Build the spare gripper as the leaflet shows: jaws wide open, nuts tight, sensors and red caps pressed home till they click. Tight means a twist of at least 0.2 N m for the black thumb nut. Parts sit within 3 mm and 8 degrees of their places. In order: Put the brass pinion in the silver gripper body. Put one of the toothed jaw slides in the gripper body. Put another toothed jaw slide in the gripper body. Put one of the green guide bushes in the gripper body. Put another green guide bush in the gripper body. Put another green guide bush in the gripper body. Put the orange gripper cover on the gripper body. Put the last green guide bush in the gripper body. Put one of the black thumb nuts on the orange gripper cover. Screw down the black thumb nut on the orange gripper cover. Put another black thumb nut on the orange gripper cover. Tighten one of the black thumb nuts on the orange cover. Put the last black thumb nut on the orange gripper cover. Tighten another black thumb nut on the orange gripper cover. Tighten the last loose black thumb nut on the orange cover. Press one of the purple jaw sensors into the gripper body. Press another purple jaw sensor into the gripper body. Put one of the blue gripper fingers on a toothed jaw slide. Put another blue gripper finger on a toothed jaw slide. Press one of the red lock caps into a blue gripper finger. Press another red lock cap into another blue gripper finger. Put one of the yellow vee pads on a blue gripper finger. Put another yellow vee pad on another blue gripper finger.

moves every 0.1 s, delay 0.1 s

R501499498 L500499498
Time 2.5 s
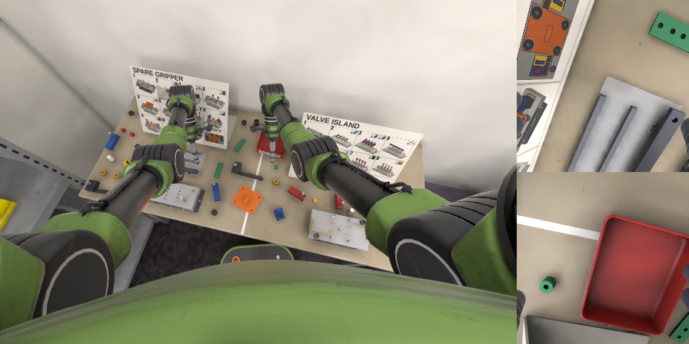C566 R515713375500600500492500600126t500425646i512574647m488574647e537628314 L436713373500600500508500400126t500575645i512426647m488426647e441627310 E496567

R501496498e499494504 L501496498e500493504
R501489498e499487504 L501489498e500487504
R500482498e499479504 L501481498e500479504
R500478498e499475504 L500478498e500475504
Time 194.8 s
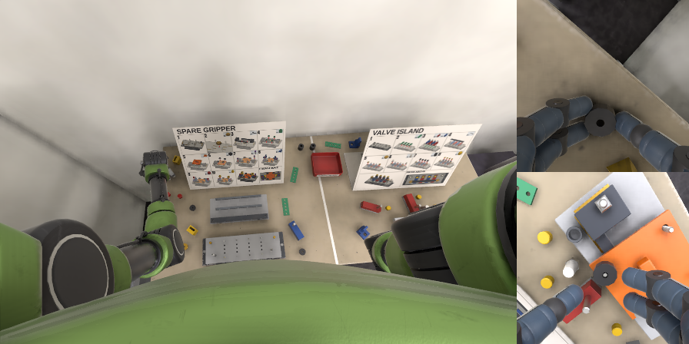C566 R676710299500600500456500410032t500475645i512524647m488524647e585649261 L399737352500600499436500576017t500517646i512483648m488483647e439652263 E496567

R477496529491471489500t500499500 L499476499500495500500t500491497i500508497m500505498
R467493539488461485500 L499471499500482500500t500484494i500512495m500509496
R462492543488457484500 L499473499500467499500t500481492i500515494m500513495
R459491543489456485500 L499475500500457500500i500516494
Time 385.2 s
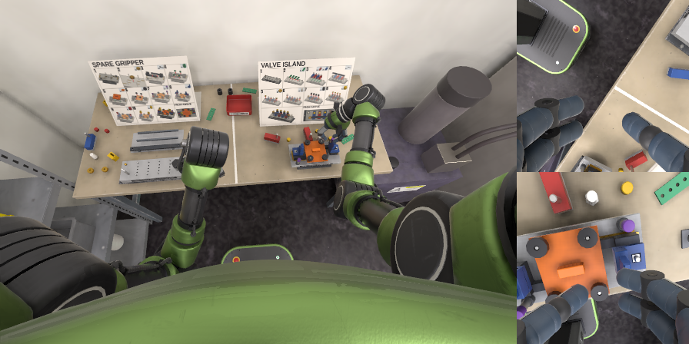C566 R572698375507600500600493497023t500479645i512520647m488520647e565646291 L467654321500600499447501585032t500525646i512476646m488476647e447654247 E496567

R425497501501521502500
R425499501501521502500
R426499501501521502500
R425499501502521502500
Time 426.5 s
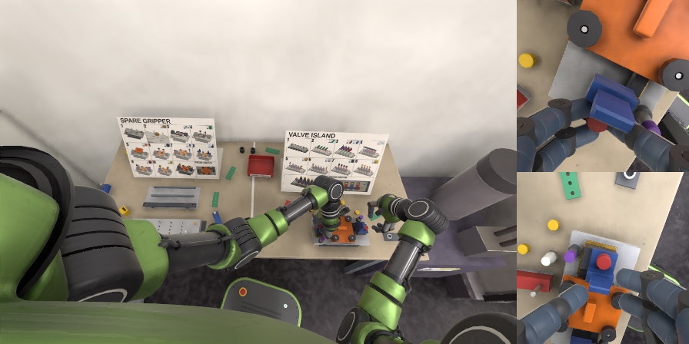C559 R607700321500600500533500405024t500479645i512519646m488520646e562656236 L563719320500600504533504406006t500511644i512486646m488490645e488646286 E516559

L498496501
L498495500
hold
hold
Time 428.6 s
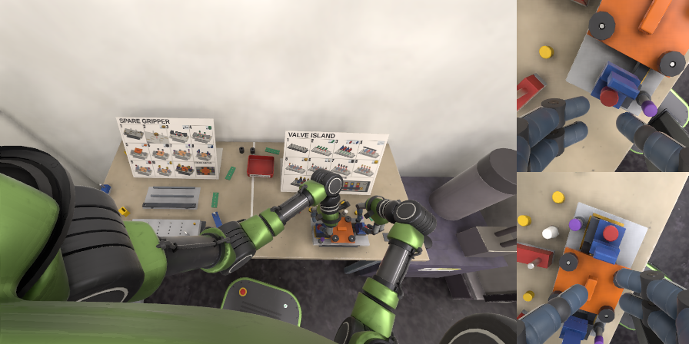C559 R594700318500600500544500410024t500479645i512519646m488520646e556656229 L558708321500600504538504408022t500520645i512481646m488481646e481648283 E516559

R423499487500480500500 L430479520499462499500t500501501m500500501
R425507487500479501500 L429482521499461499500
R430516488500480501500 L430483521500461500500
R447530491500481501500 L430483520500462500500
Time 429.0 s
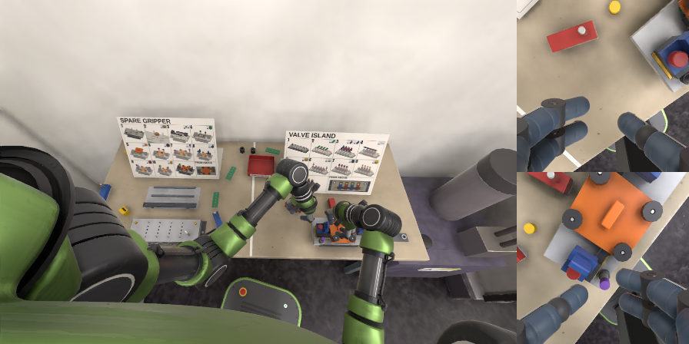C559 R565700313501600500567499426024t500479645i512519646m488520646e556655216 L533699329501600502577501436024t500521646i512481646m488480647e462655273 E516559

R465538493500484501500 L430482520500462500500
R482530496500490501500 L429482520499461500500
R492516498500495501500 L429482520499461500500
L429482520500461500500
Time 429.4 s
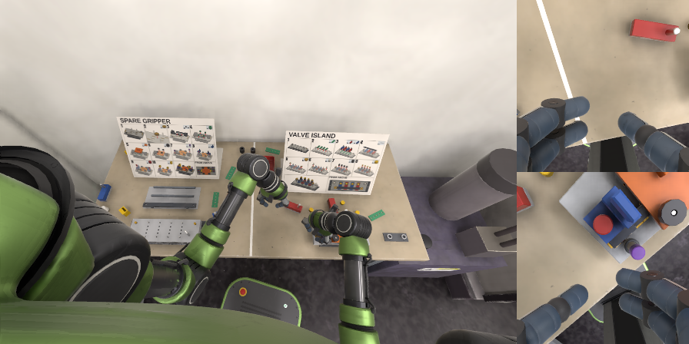C559 R553711311501600500579499438024t500479645i512519646m488520646e557655215 L508693336501600501597500478024t500521646i512481646m488480647e453656263 E516559

L430482520500462501500
L430483520500462501500
L431483520499462501500
L437485518500465501500
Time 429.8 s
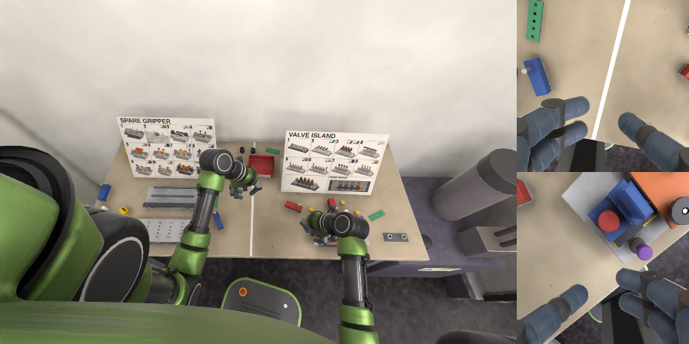C559 R553712311500600500579500439024t500479645i512519646m488520646e557655215 L487687343501600501598499518024t500521646i512481646m488480647e452656258 E516559

L447487515500471501500
L466491509500482501500
L483495504500491501500
hold
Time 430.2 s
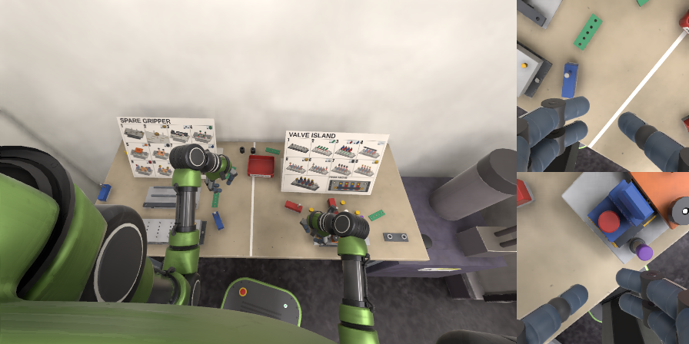C559 R553712311500600500579500439024t500479645i512519646m488520646e557655215 L468682348501600500585499552024t500521646i512481646m488480647e453656258 E516559

hold
hold
hold
hold
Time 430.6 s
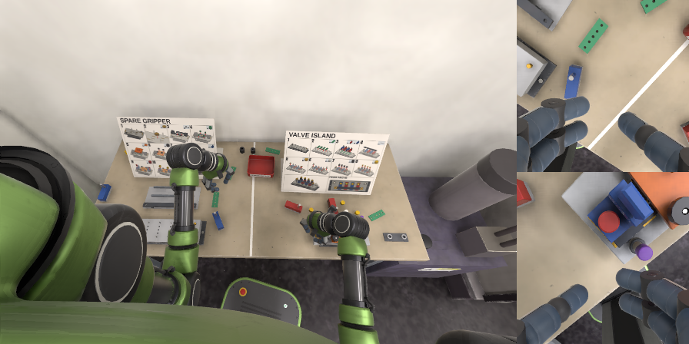C559 R553712311500600500579500439024t500479645i512519646m488520646e557655215 L467682348500600500584500554024t500521646i512481646m488480647e452656258 E516559

L501500499
L501500500
hold
hold
hold
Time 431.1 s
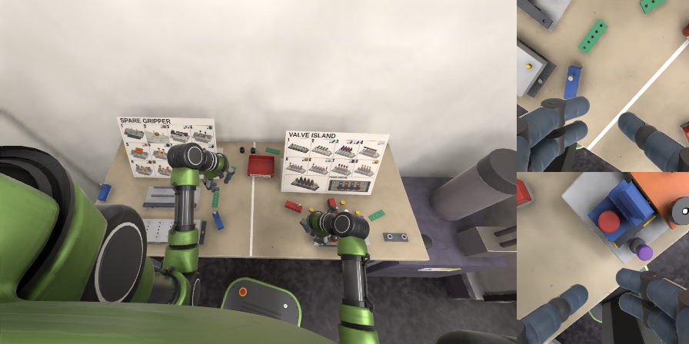C559 R553712311500600500579500439024t500479645i512519646m488520646e557655215 L467682349500600500584500554024t500521646i512481646m488480647e452656258 E516559

hold
B502505502
B505513505
B509522508
B512531512
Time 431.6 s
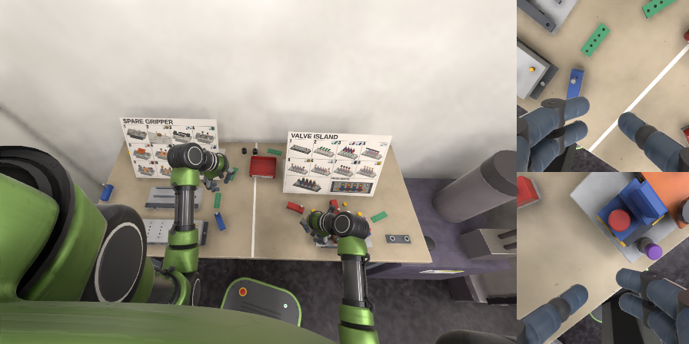C558 R552712312500600500579500439024t500479645i512519646m488520646e556655215 L466682349499600500584500554024t500521646i512481646m488480647e451656259 E516559

B515540515
B517547517
B520552520
B522557522
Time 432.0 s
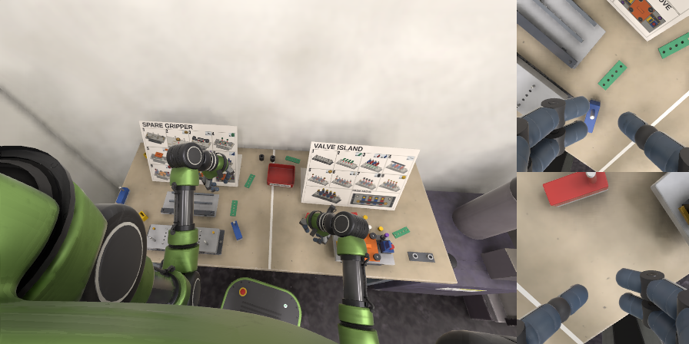C559 R552712311500600500579500439024t500479645i512519646m488520646e559655213 L467682349500600500584500554024t500521646i512481646m488480647e454656257 E516559

B523560523
B523562524
B523563524
B523564524
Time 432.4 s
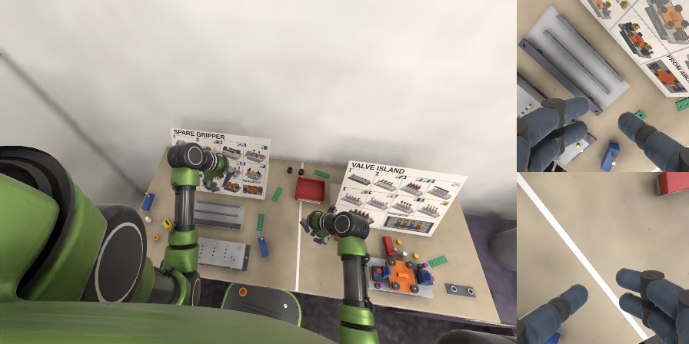C559 R552712311500600500579500439024t500479645i512519646m488520646e559655212 L467682349500600500584500554024t500521646i512481646m488480647e455656256 E516559

B523562524
B522558522
B520553520
B517547518
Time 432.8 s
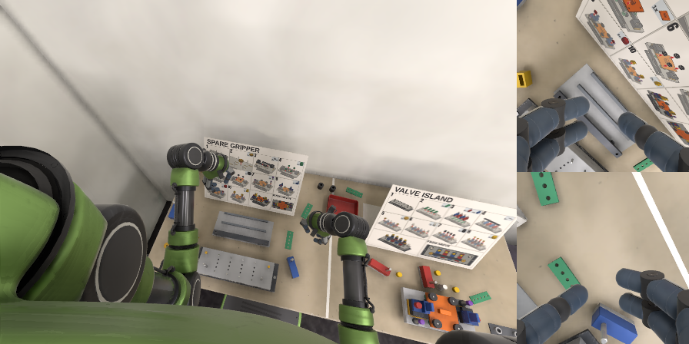C559 R553712311501600500579499439024t500479645i512519646m488520646e560655211 L468683348500600500584500554024t500521646i512481646m488480647e456656256 E516559

B515540516
B512532512
B509524509
B506515506
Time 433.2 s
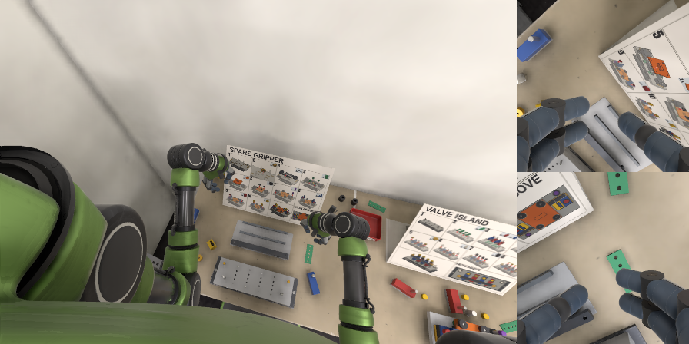C559 R553712310501600500579499439024t500479645i512519646m488520646e559655212 L468683348500600500584500554024t500521646i512481646m488480647e455656256 E516559

hold
hold
hold
hold
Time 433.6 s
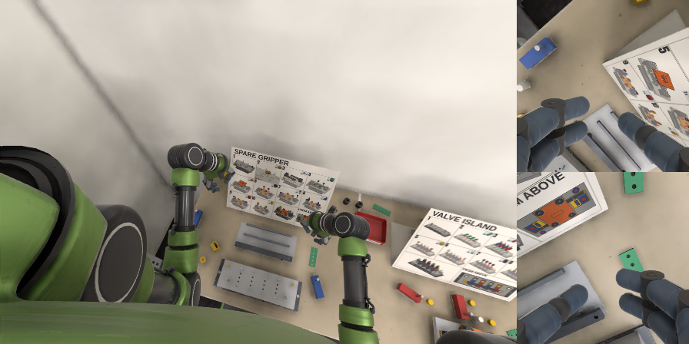C559 R553712311500600500579500439024t500479645i512519646m488520646e557655214 L468682348500600500584500554024t500521646i512481646m488480647e453656257 E516559

hold
hold
R473499499500491500500t500499500i500502500m500501500 L475500495500492500500
R448498496500482500500t500497500i500504500m500502500 L453500489500485500500
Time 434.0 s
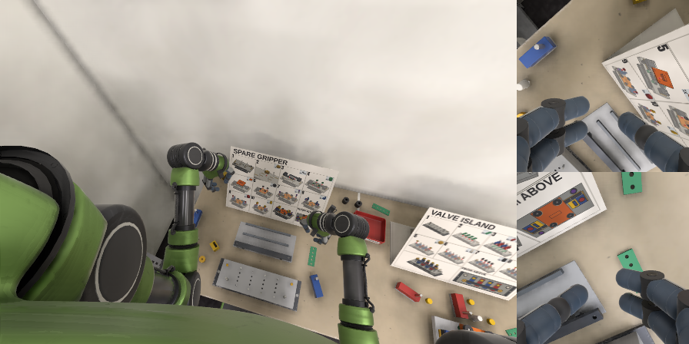C559 R551712311500600500581500441024t500479645i512520646m488520646e557655215 L466682348500600500583500555024t500521646i512481646m488480647e453656257 E516559

R428496494500475500500 L435500483500479500500
R422496493500472500500t500497500i500504500m500503500 L430500481500477500500
R420496493500471501500 L433500482500478500500
R419497494500471501500t500497500i500503500m500503500 L442500485500481501500
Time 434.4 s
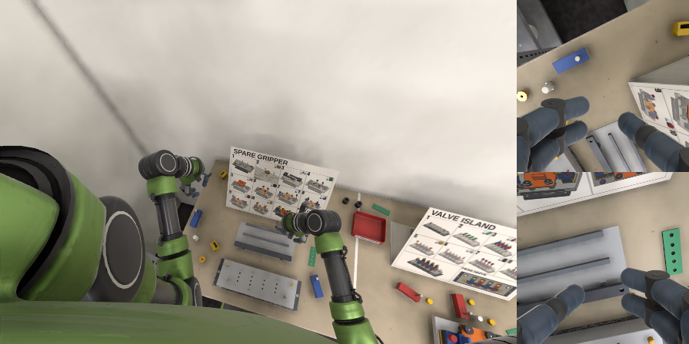C559 R528711310501600500594499465030t500476645i512524646m488523646e561655218 L445682344501600500569499573024t500521646i512481646m488480647e454656253 E516559

R419496495500471501500 L462500491500487501500
R419496495500471501500t500497500i500503500m500503500 L481500495
R420496494500471501500
R420496493499471502500t500498500m500502500
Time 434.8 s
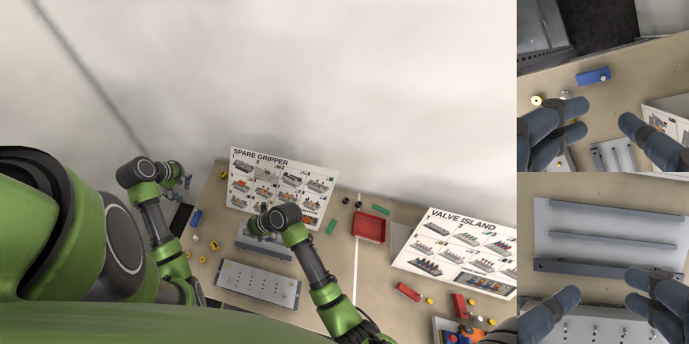C559 R501710308502600501600498499036t500473645i512526646m488526646e559656230 L433683341501600500557499582024t500521646i512481646m488480647e457656252 E516559

R419496493499471502500
R419499493499472501500
R423509494500472501500
R430522495500472501500
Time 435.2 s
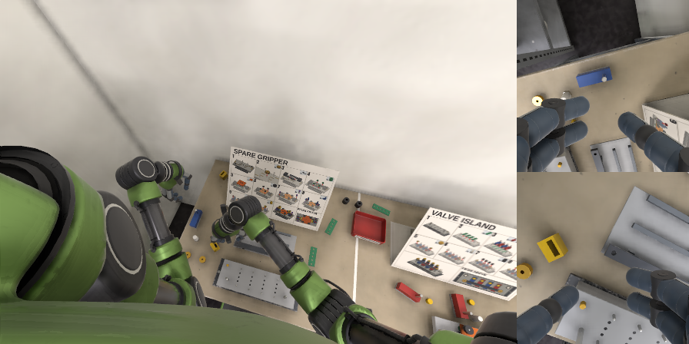C559 R473710306501600500594499533039t500471645i512527646m488527647e547654245 L433683341500600500557500582024t500521646i512481646m488480647e457656252 E516559

R450536496500475501500
R471542497500480501500
R489533497500488502500
hold
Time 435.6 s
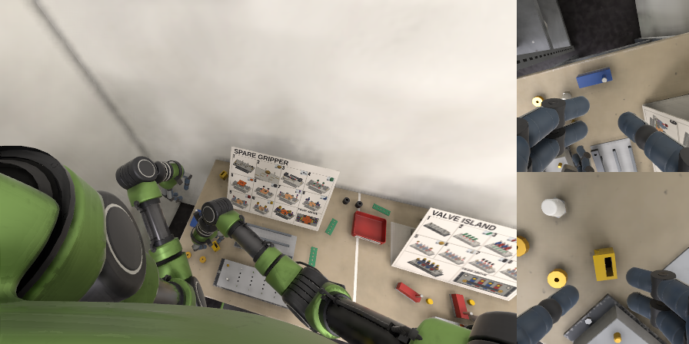C559 R457722305501600500581499558039t500471645i512527646m488527647e533649256 L433683341500600500557500582024t500521646i512481646m488480647e457656252 E516559

hold
hold
R501500499500500500500
hold
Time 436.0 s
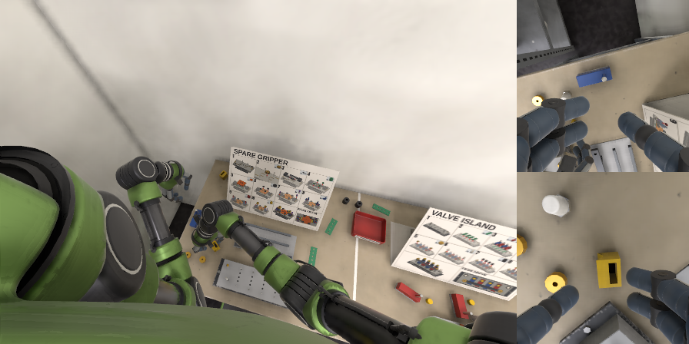C559 R456724305500600500580500560039t500471645i512527646m488527647e531648257 L433683341500600500557500582024t500521646i512481646m488480647e457656252 E516559

R500501500
R504510501500501500500 L501499499
R507520503
R507528503500501500500
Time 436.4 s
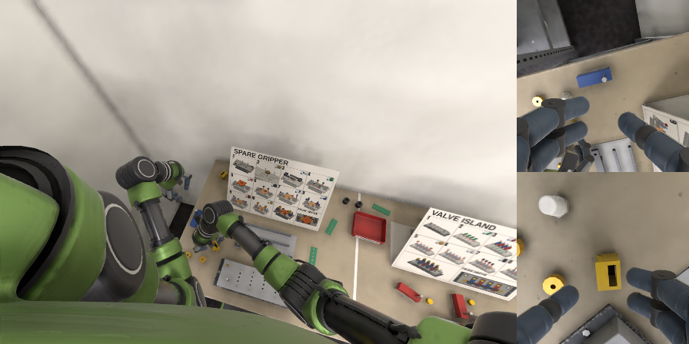C559 R457726305500600500580500560039t500471645i512527646m488527647e531648258 L433683341500600500557500582024t500521646i512481646m488480647e457656252 E516559

R504531501
R502525499
R501517499
R501509499
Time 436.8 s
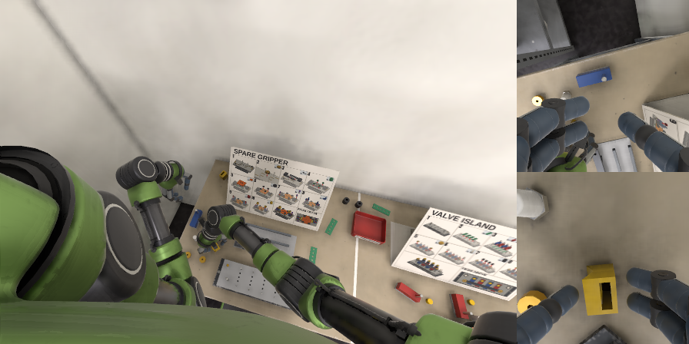C559 R458737306500600500581500559039t500471645i512527646m488527647e528646261 L433683341500600500557500582024t500521646i512481646m488480647e457656252 E516559

R501505499
hold
hold
hold
Rt500504500i500497500m500496500
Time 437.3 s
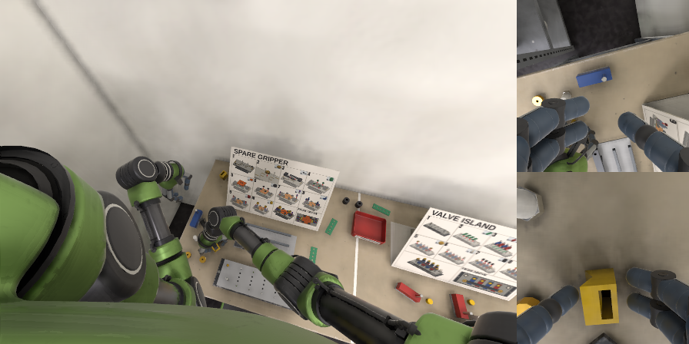C559 R458738306500600500581500559039t500471645i512527646m488527647e528645262 L433683341500600500557500582024t500521646i512481646m488480647e457656252 E516559

Ri500496500m500495500
Rt500504500
Rt500504500i500496500m500495500
Rt500504500i500496500m500495500
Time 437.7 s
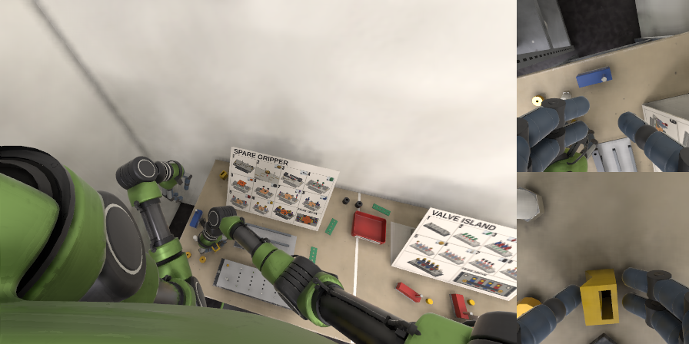C559 R458738306500600500581500559031t500475645i512524646m488523646e528645262 L433683341500600500557500582024t500521646i512481646m488480647e457656252 E516559

Rt500504500i500496500m500495500
Rt500504500i500496500m500495500
Rt500504500i500496500m500495500
Rt500504500i500496500m500495500
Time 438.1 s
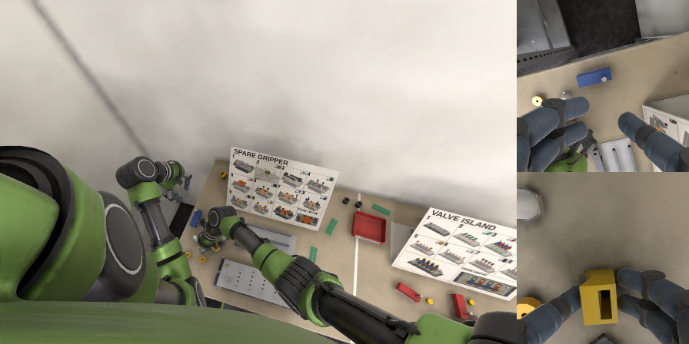C559 R458738306500600500581500559020t500481645i512519646m488517647e528645262 L433683341500600500557500582024t500521646i512481646m488480647e457656252 E516559

Rt500504500i500496500m500495500
Rt500499500i500496500m500499500
Rt500501500i500501500
Rt500512495i500492497m500490496
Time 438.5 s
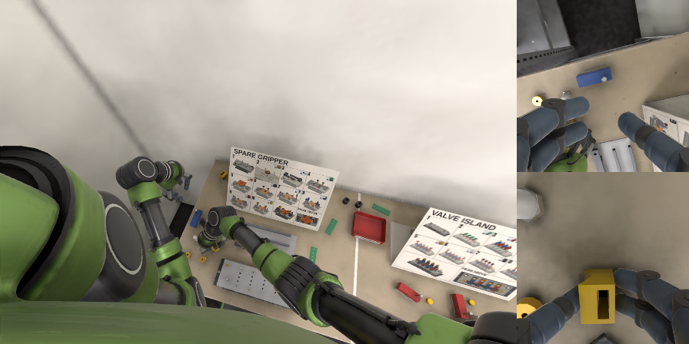C559 R458738306500600500581500559017t500481646i512516646m488515647e528645262 L433683341500600500557500582024t500521646i512481646m488480647e457656252 E516559

Rt500524489i500484494m500481492
Rt500531482i500476489m500475487
Rt500529484
Rt500527485m500475487
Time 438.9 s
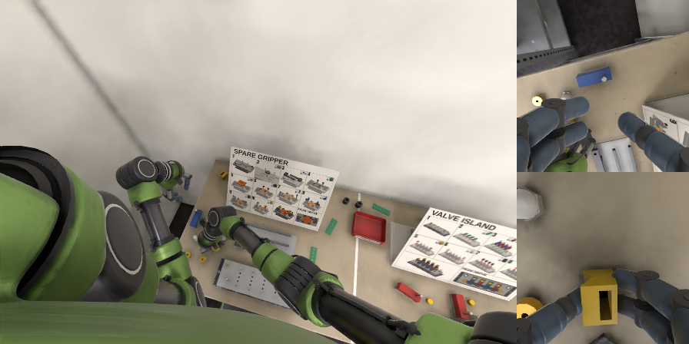C559 R458738306500600500581500559012t500485644i512516646m488514646e528645262 L433683341500600500557500582024t500521646i512481646m488480647e457656252 E516559

hold
R501499498
R502499498
hold
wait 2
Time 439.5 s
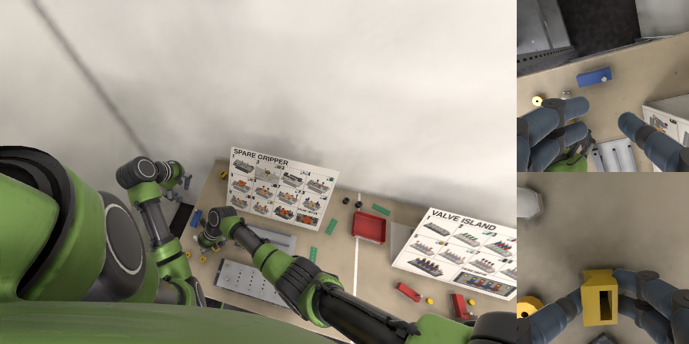C559 R458738306500600500581500559012t500485644i512515646m488514646e528645261 L433683341500600500557500582024t500521646i512481646m488480647e457656252 E516559

R501484499500501500500 L510509518t500503500i500496501m500496500
R501467499500504500500 L519519538
R503446500500512500500 L526527553t500506500i500493500m500493500
R509434501500522500500 L529530558t500503500i500497500m500497500
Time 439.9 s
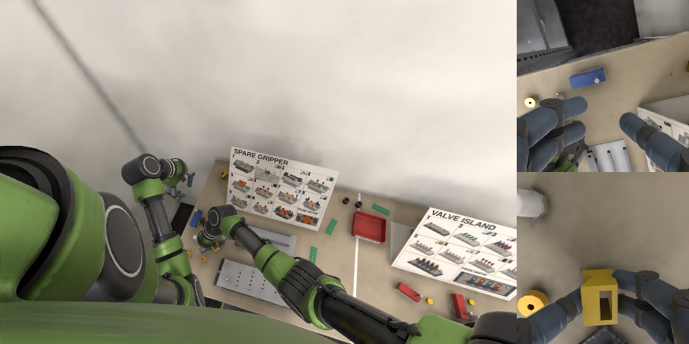C559 R458731306500600500582500557012t500485644i512515646m488514646e532648258 L437687349500600500557500582029t500524646i512478647m488477647e454656258 E516559

R525434505500528500500 L531531560t500507500i500493500m500493500
R544445509500531500500 L531531560t500503500i500497500m500497500
R562466513500531500500 L531531559t500507500i500492500m500493500
R572485516500531500500 L529534557
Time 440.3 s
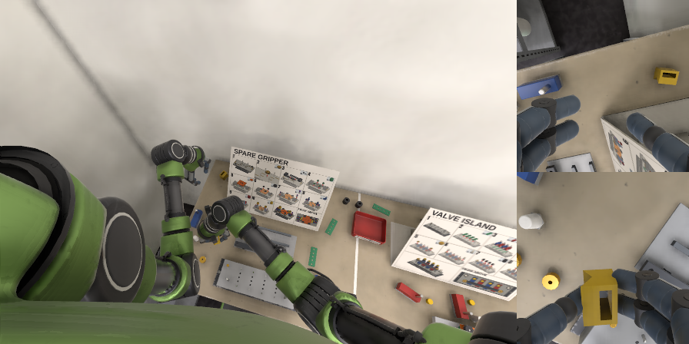C559 R465712308500600500595500532012t500485644i512515646m488514646e541652250 L446697367500600499557501582040t500529646i512472647m488472647e451656269 E516559

R577499518500531499500 L526542551
R578504519500531499500 L522550543
R572505517500529499500 L515553528
R561505513500525499500 L508549515
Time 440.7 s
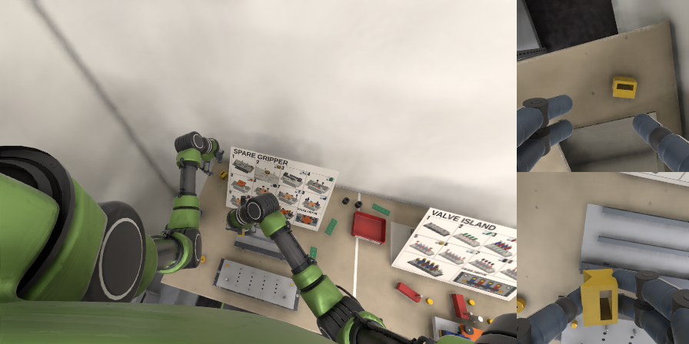C559 R490709314500600500600500495012t500485644i512515646m488514646e553656240 L454711386500600499557501582049t500534646i512467647m488468647e451653285 E516559

R540503508500516499500 L503534504
R520502503
hold
hold
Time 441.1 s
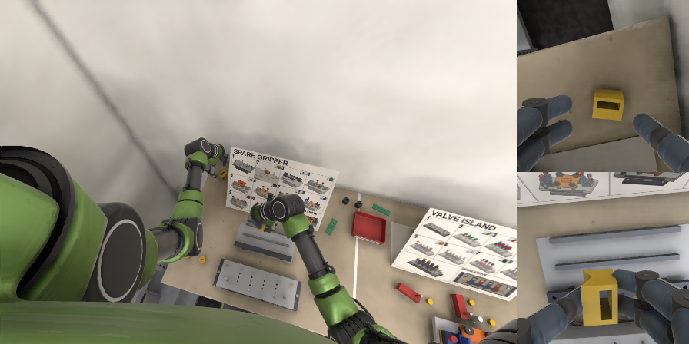C559 R506710318500600499596500473012t500485644i512515646m488514646e557656234 L456724390500600500557500582050t500534646i512467647m488467647e451651291 E516559

Rt500526486i500476488m500474487
hold
hold
L501499499
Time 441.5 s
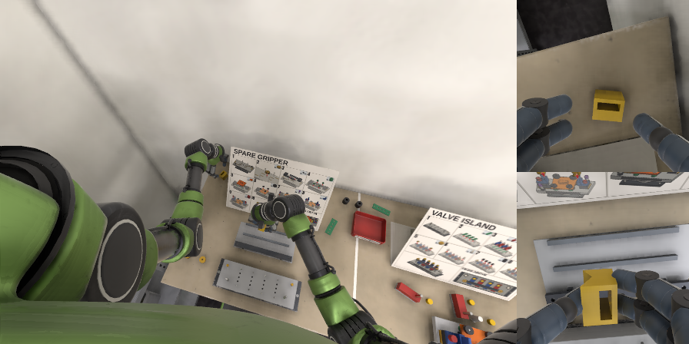C559 R507710318500600499596500473012t500485644i512515646m488514646e557656234 L456725390500600500557500582050t500534646i512467647m488467647e451651291 E516559

L502499499
hold
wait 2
L503508500500501500500
L506519500
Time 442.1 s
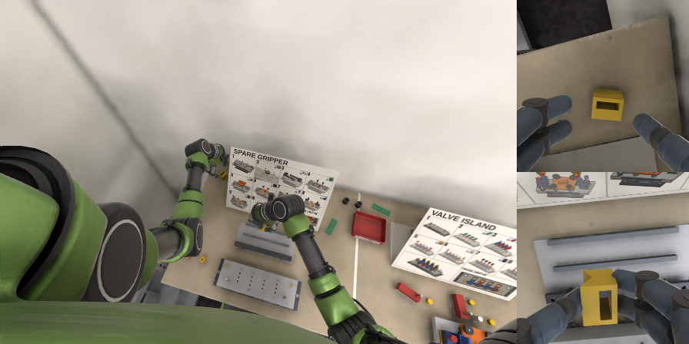C559 R507710318500600499596500473012t500485644i512515646m488514646e557656234 L457725390500600500557500582050t500534646i512467647m488467647e451651291 E516559

L506528500500501501500
L504530500
L502524499
L501516499500500500500
